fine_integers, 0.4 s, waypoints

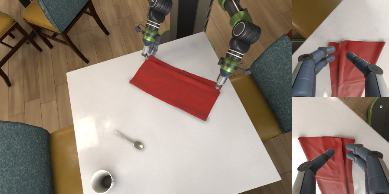R 416 6 53, 23 -1 -97, -97 5 -23, 25, tips 0 -21 145, 12 20 146, -12 20 147. L 418 359 53, 23 -1 -97, 97 -4 23, 25, tips 0 22 146, 12 -20 146, -12 -20 147. Camera 886 342 879, -29 -27 -92, -48 87 -10
41635,603,5331,-20525,21511,-2534,2467,0,-2146,14540,1152,2034,14632,-1151,2028,14657,41819,35927,5306,21438,20510,2425,2454,0,2159,14559,1152,-2000,14643,-1151,-2011,14677

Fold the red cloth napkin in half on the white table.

44857,559,6331,-21634,22670,-130,2447,0,-2146,14535,1152,2015,14630,-1151,1998,14648,45040,35883,6306,22687,21684,51,2482,0,2235,14525,1151,-1992,14648,-1151,-2002,14681
